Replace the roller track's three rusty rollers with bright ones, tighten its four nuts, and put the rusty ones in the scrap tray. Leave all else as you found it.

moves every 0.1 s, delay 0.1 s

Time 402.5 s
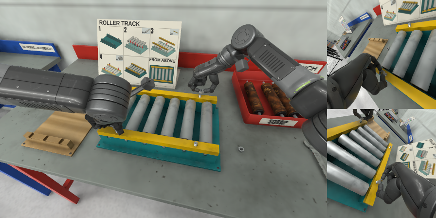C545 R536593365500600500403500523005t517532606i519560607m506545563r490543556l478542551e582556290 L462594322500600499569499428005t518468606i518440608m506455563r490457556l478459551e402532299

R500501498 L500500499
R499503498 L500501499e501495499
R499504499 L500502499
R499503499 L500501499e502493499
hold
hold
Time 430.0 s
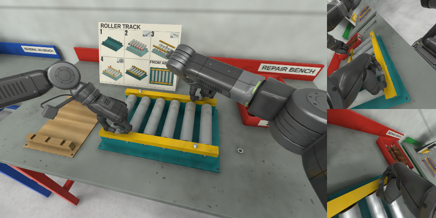C544 R535600365501600501589499545006t517532606i518560608m507545563r490543556l478542551e567554294 L462600326500600500401500516005t518468607i518440608m507455562r490457556l478459551e382547283

Rt500497501i500501500 Lt500502500i500498500
Rt500497500i500502500 Lt500503500i500498500
Rt500495500i499506499m500500501r500500501l500500501 Lt500506501i499494499m500500501r500500501l500500501
Rt500494500i499509499m500499505r500500503l500498504 Lt500507501i499493499m500501506r500501502l500501503
Rt500496500i499506499m500498507r500499503l500499503 Lt499504500m500500507r500501506
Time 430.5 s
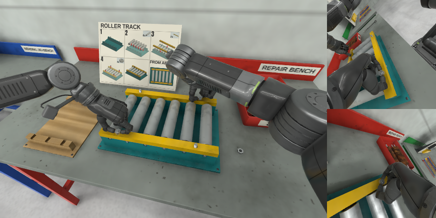C544 R535600365500600500589500546011t517529607i518563609m507545563r490542556l478542551e566554294 L462600326500600500401500516010t518471607i518437608m507455562r490458556l478459551e382547282

Ri500502500m500498508r500498507l501498505 Lm500500506r500501504l501502505
R501499499500499500500m500500506r500499505l501500503 L501498499500498500500m499500506l500500503
R502499499500485500500r500500504l500500503 L500499499500485500500r500500502l500500503
R502498499500470500500m500500502r500500502l500500502 L499499499500469501500l500500502
R503498499500461500500r500500502 L500498499501461501500m500500501r500500502
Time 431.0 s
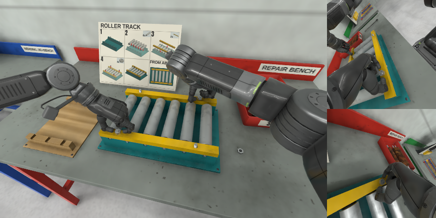C544 R535600365500600500585500553018t517524606i517570608m507544573r490540564l478540557e569554294 L462600326500600500400500508018t517476607i517431607m506456573r490460562l478460557e381547281

R502498499500459501500l501499502e539499490 L501497499501459500500r500500502l500500501
R501499500500458501500 L500499499500458499500r500500502l500500501
R500499501501459501500 L500499499500458500500r500500502
R500499501501459501500 L500499498500459500500l501501501
R501499500500458500500e525504489 L500498498500458500500
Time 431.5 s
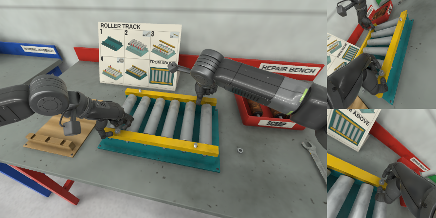C544 R535600365500600500529500596018t517524606i517570608m507543574r490540566l479539560e588555289 L461600325499600500420499440018t517476607i517431607m506456574r490460565l478460559e375548273

R501498500500458500500 L500498498500458500500e509491515
R501498500500459501500 L500498499501459501500
R501498500500459501500 L500498499501458501500
R501499500500460501500 L501499498500458500500
R500499501500459501500 L501499498500458500500e533486537
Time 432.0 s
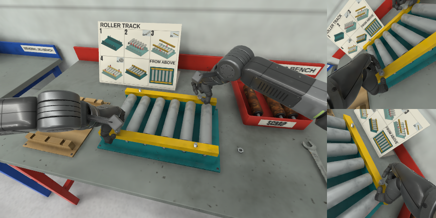C544 R535599365501600500456501590018t517524606i517570608m507543574r490540566l479539560e597557284 L461599324500600500482500402018t517476607i517431607m506456574r490460566l479461560e380543281

R500499500500460501500 L501499499500461501500
R500499499501473501500 L500499499500473501500
L500499498499489501500
L500499498
hold
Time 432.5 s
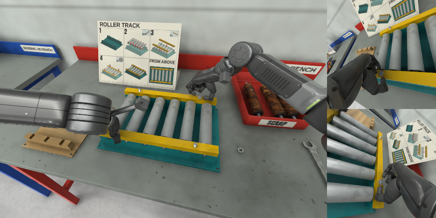C544 R535599365499600500416499555018t517524606i517570608m507543574r490540566l479539560e592561286 L461599323500600500536500407018t517476607i517431607m506456574r490460566l479461560e392539293

R501499499500500500500
Rt500502500i500498500 Lt500497499i500502500
Rt500505500i500495500 Lt501495499i501505500
R500499499i500495500 Lt501495500
Ri501495500 Li501505500
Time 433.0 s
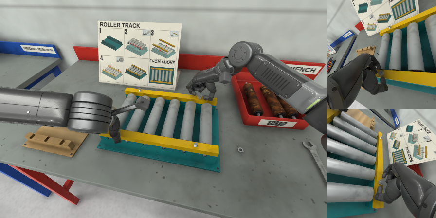C544 R535599365499600500416499555016t517525606i517569608m507543574r490540566l479539560e592561286 L461599323500600499535499407016t517475606i517432607m506456574r490460566l479461560e393539294

Ri501495500 Li500505500
Rt501502500i501495500 Lt500498500i500505500
Rt500502500i500495500 Lt500498500i500505500
Rt500503500i500495500 Lt500497500i500500499
Rt500499500i500499500 Li500499500
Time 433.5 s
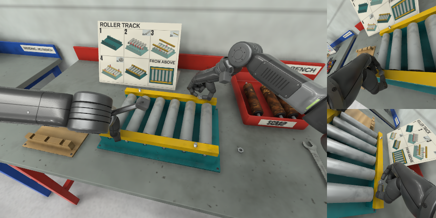C544 R535599365499600500416499555007t517530607i518560608m507543574r490540566l479539560e592561286 L461599323500600499535499406007t517469607i518439608m506456574r490460566l479461560e393539294

Rt501502498i501498498l500500499 Lt500499499i500503499
R501499499t501504498i501496497m500500497r500500497l500500498 Lt500497498i501506498m500500498r500500498l500499498
Rt501506497i501494496l501500497 Lt500496497i501508497m500500497r500500497l501500497
R501498499500501500500t500505498i501494497m500500497r500500497 L501499499500501500500m500500497l501500497
R501499499500511500500m500500497r500500497l501500497 L501499499500511500500t500494497i501507497m500500497r500500497l501500497
R501499498500524500500m500500497r500500497 L500499499500524500500m500500497r500500497
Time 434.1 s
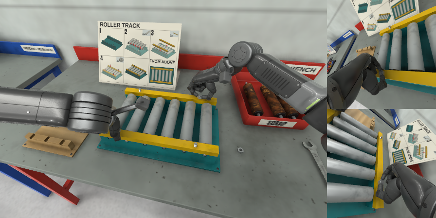C544 R535599365499600500417500555005t518532606i518560608m507543571r490540563l479539557e592561286 L461599323500600499535499406005t517468606i518440608m506456571r491460563l479461557e393539294

R501499498500531500500m500500497r500500497l500500498e513490493 L500499499501531500500t501495498m500500497l500500498e474507473
R501499498500532500500m500500497r500500497l500500498 L500499499501532500500m500500497r499500497l500500498
R501499498500532500500 L500499499500533500500
R500499498500533500500t500503498m500500497r500501498l500501498 L501499499500533500500m500500497r500499497l500499498
R500499498500532500500 L501499499500532500500
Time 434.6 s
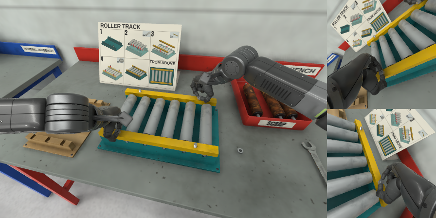C544 R535600365500600500454500589005t518532606i518560608m507543566r490540559l479539553e597557284 L461600324499600499485499401005t518468606i518440608m506456566r490460559l479461553e381543282

R500499498500532500500 L501498500500532499500
R500499498500533500500m500501499r499501499l500501499 L501498500500532499500m500499498r499499499l500499499
R500499498500532500500e482493509 L501499500501532499500
R499499498500532500500 L501499500501533500500
R499499498500533500500m500501499r500501499l500501499 L501499500500533500500r500498499l500499499
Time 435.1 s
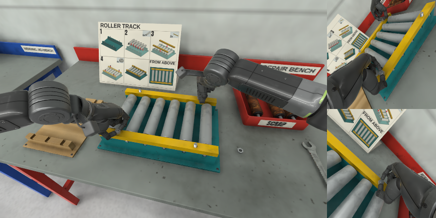C544 R535600365500600501510499600005t517532606i518560608m507544563r490541557l479541551e592554287 L461600325499600500433499425005t518468607i518440608m506455563r490459557l479459551e375547273

R499499498500532500500 L502499500500532500500
R499499498499532500500e470496511 L502499500500532500500e505497509
R498499498499532500500 L502499499501532500500
R498499498500533500500 L502499499500533500500
R498499498500532500500 L502499499500532500500
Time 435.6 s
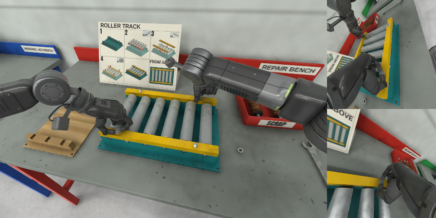C544 R535599365500600501558499581006t517532606i518560608m507545563r490542556l478542551e579552292 L462600326499600500405499469006t518468607i518440608m506455563r490457556l478458551e377547276

R498499497499531500500 L502499499500531500500
R498499497499520500500 L501499499500521499500
hold
hold
R499499498499500501500
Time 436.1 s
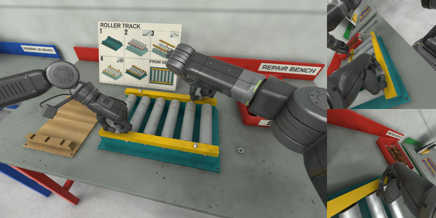C544 R535599365501600501589499546005t517533606i518560609m507545563r490542556l478542551e567553294 L462600326501600500401501516005t519468607i518440608m506455563r490457556l478458551e381547282

hold
hold
Rt500501499i500496497 Lt499497498i501504498
Rt500501500i500499500 Lt500499500i500501500
Rt500499500i500501500 Lt500501500i500499500
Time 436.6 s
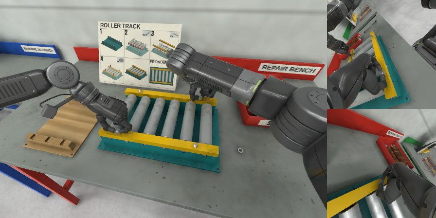C544 R535599365500600501589499545005t517533606i518561609m507545563r490542556l478542551e566553294 L462600326500600500401500516006t519468607i518440608m506455563r490457556l478458551e381547282

Rt500498500i500501500 Lt500502500i500498500
R500500498500500500500t500497500i500502500 Lt500503501
Rt500497500i500502499 Lt500503501i500498500
Rt499493501i499508499m500499504r500498502l500499501 L501499499t499507501i499492500m500501504r500501502l500501501
Rt500494501i499508499m500499506r500498506l500498505 Lt499505500i499493499m500502507r500502506l501502505
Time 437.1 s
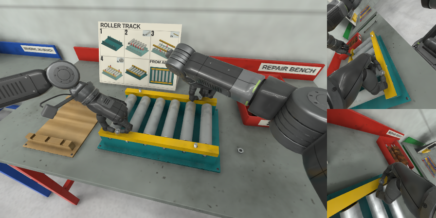C544 R534599365500600500589500545009t517530606i518564609m507545563r490542556l478542551e566553294 L462600326500600500401500516009t519471607i518438608m506455563r490457556l478458551e381547282

Rt500496500i499505499m500500506l500499504 Lt499503499m500502507r500501504l500502504
Ri500500499m500500506l501499506 Lm500500506r500503504l500500504
R501498499500493500500i500499500m500500505r500500502 L501499499500493501500m500499505r500502504l500501504e497496496
R501498500500477500500m500499504r500500502l501499504e524496496 L500499499500477501500l501501504
R502499500500464500500r500500502 L499498498500464501500
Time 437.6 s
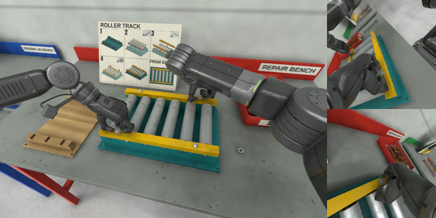C544 R534599364500600500587500549019t517524606i517570607m507544572r490540562l479539558e568553294 L463600326500600500401500512018t517476607i517431607m506457572r490461563l478460557e381546282

R502499499500459500500r500500502l500500501 L499498498501459500500r500499501
R501499499500458501500r500500502 L500499498501458500500r500499501l500500501
R501499500500459501500e536501487 L500499498500458500500r500499501
R501499500500459501500 L500498499500459500500r500500501
R501498500500459501500 L500498499500459500500
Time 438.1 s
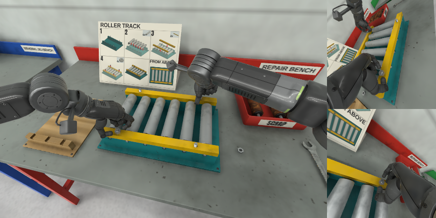C544 R535599365500600500536500593018t517524606i517570608m507543574r490540566l479539560e587553289 L461600325499600500416499445018t517476607i517431607m506456574r490460565l479461560e375547273

R501499500500458501500 L500498498500458500500e507493511
R501499500501459501500 L501498498501458500500
R501499500501459501500 L501498499501458500500
R500499500500459501500 L501499498500458500500
R500498501500458500500 L500499498500458501500e530484536
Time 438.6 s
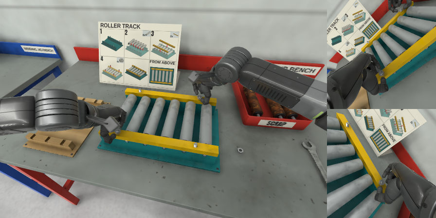C544 R535599365500600500470500595018t517524606i517570608m507543574r490540566l479539560e597557284 L461599324500600500468500405018t517476607i517431607m506456574r490460566l479461560e379544279

R500499501500458500500 L500500498499458501500
R500498500501466501500 L501499499500466501500
R500499499501481501500 L501499498500482501500
hold
L500499498499499501500
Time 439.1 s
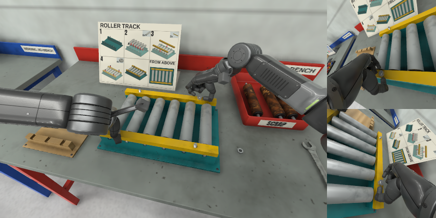C544 R534600365499600500416499555018t517524606i517570608m507543574r490540566l479539560e592561286 L462600324500600500535500406018t517476607i517431607m506456574r490460566l479461560e392539293

hold
hold
Rt500505500i500495500 Lt500494499i500505500
hold
Ri500495500 Lt500496500i500505501
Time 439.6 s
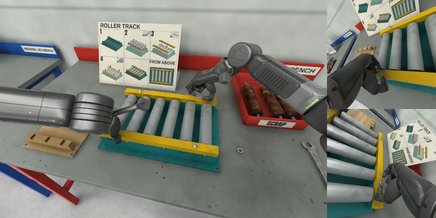C544 R535599365500600500416499554017t517525606i517569608m507543574r490540566l479539560e592561286 L462600324500600499536499407016t517475607i517432607m506456574r490460566l479461560e393538294

Ri500495500 Li500505500
Rt500501500i500495500 Lt500499500i501505500
Rt500502500i500495500 Lt500498500i501505500
Rt501503500i501495500 Lt500497500i500500499
Rt501504500i501495500 Lt500496500i500499499
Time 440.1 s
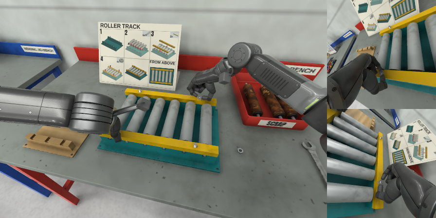C544 R535599365500600500416500554008t517529606i518561608m507543574r490540566l479539560e592561286 L462600324499600499536499407007t517470606i518439609m506456574r490460566l479461560e393538294

Rt500500499i500499500 Lt500497500
Rt500502499i500497498l500500499 Lt500500499i500504499
Rt500504498i501495497m500500497r500500497l500500497 Lt501498498i501507498m500500497r500499498l500500498
Rt500506497i501494496l501500497 Lt501496497i501508497r500500497l501500497
R500499499500506500500t500505497m500500497r500500497 L501499499500506500500m500500497r500500497
R500499499500518500500m500500497r500500497l501501498e510494496 L501498499500518500500t500495498i501507497m500500497r500500497l501499497
